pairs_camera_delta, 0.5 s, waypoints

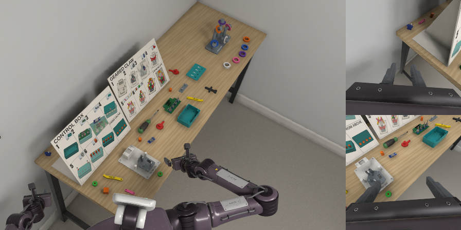R 22 207 1774, -32 -13 94, 94 -19 30, 110. L -598 351 1636, -23 -17 96, 97 -8 22, 34. Base. Camera 1674, 13 -60 -79

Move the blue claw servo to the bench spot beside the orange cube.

R: position x=+0 y=+0 z=-1 rotation rx=+0.0 ry=+0.0 rz=+0.0 | L: position x=-1 y=+0 z=+0 | base forward=+7 left=+94 turn_left=-8.2
